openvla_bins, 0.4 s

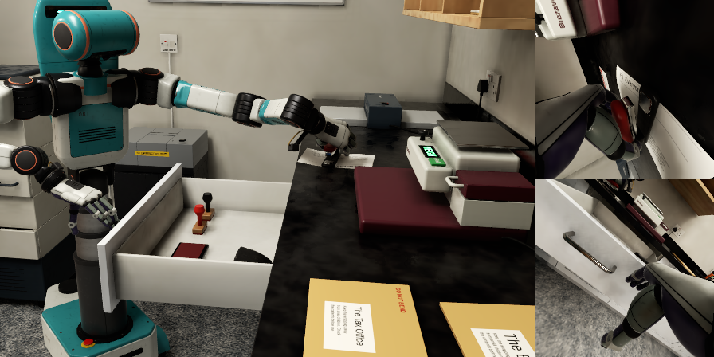R -422 119 1316, 19 94 29, 98 -14 -17, 93, tips 15 -10 122, 21 103 119, 4 105 123, -13 105 119, -28 102 98. L 197 -86 1557, 12 27 95, -96 -22 19, 57, tips 15 -10 122, 21 -83 123, 4 -82 123, -12 -83 120, -28 -84 106. Camera 1354, 1 -95 -32

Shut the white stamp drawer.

128 128 128 128 128 128 255 128 128 128 128 128 128 128 128 128 128 128 128 128 128 128 128 124 127 128 128 128 155 128 128 128 128 128 128 128 127 128 128 128 128 128 128 128
